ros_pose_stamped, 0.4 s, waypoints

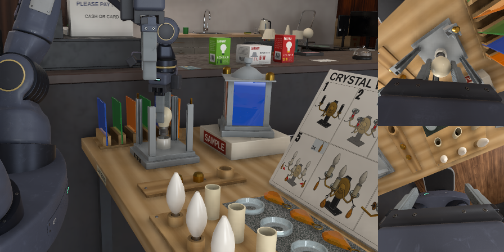R 343 -55 294, 0 0 -100, 0 -100 0, 110. L 394 320 118, -1 0 -100, 35 94 0, 44. Base. Camera 321 -772 382, 13 96 -26, 99 -12 2
right_pose: {position: {x: 0.3434, y: -0.0549, z: 0.2936}, orientation: {x: 1.000, y: 0.000, z: -0.001, w: 0.000}}
right_gripper: {position: 0.1100}
left_pose: {position: {x: 0.3939, y: 0.3204, z: 0.1175}, orientation: {x: -0.179, y: -0.984, z: -0.001, w: 0.004}}
left_gripper: {position: 0.0436}
base: {forward: 0.0000, left: 0.0000, turn_left: 0.000}

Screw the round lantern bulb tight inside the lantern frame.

right_pose: {position: {x: 0.3434, y: -0.0549, z: 0.2936}, orientation: {x: 1.000, y: 0.000, z: 0.000, w: 0.000}}
left_pose: {position: {x: 0.3944, y: 0.3199, z: 0.1079}, orientation: {x: -0.179, y: -0.984, z: -0.001, w: 0.003}}
left_gripper: {position: 0.0386}
base: {forward: 0.0001, left: 0.0000, turn_left: 0.000}
